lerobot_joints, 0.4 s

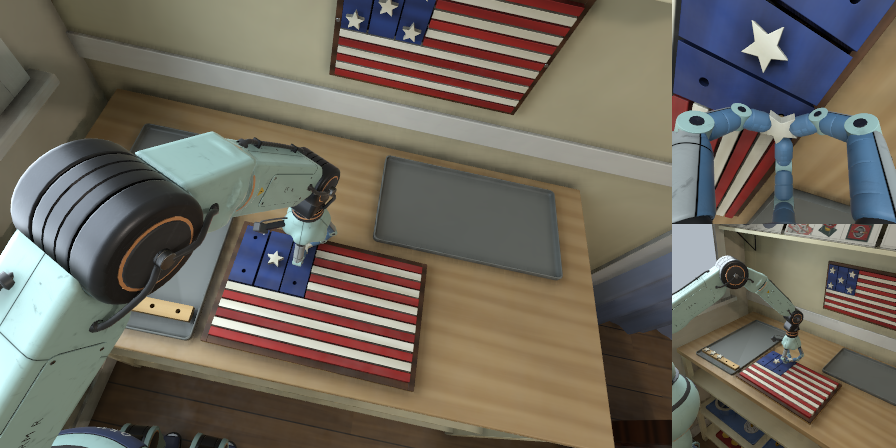R joints 28 50 84 1 44 -22, 506 -273 881, -3 -1 -100, 99 -11 -3, 19, tips 0 -21 133, 11 8 132, -15 8 132. Torso joints 319. Base. Camera 160 -308 1647, 47 -3 -88, 14 -99 10
{"j1.pos": 27.5, "j2.pos": 49.8, "j3.pos": 83.8, "j4.pos": 1.3, "j5.pos": 43.9, "j6.pos": -22.1, "grip.pos": 13, "thumb_x.pos": 0.0, "thumb_y.pos": -21.2, "thumb_z.pos": 132.8, "index_x.pos": 11.3, "index_y.pos": 7.9, "index_z.pos": 132.4, "middle_x.pos": -15.0, "middle_y.pos": 8.4, "middle_z.pos": 131.9, "t1.pos": 319.4, "forward.pos": 0.0, "left.pos": 0.0, "turn_left.pos": 0.0}

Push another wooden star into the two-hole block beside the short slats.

{"j1.pos": 27.5, "j2.pos": 50.3, "j3.pos": 83.4, "j4.pos": 1.3, "j5.pos": 43.8, "j6.pos": -22.1, "grip.pos": 3, "thumb_x.pos": 0.0, "thumb_y.pos": -16.9, "thumb_z.pos": 130.2, "index_x.pos": 10.5, "index_y.pos": 3.5, "index_z.pos": 130.7, "middle_x.pos": -15.6, "middle_y.pos": 6.7, "middle_z.pos": 131.6, "t1.pos": 319.4, "forward.pos": 0.1, "left.pos": 0.1, "turn_left.pos": 0.0}
